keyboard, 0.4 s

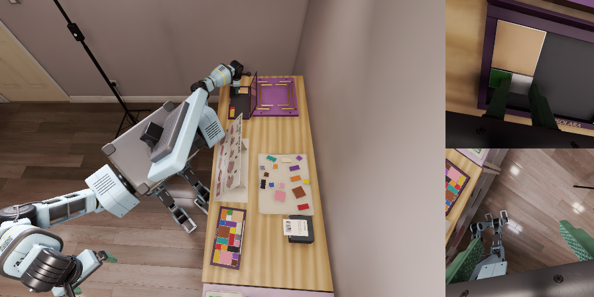R -438 780 42, 0 100 0, -73 0 -69, 110. L 7 1282 1233, 0 100 0, -6 0 -100, 28. Base. Camera 1310, -6 86 51, 100 7 0

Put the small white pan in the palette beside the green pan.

L> z40
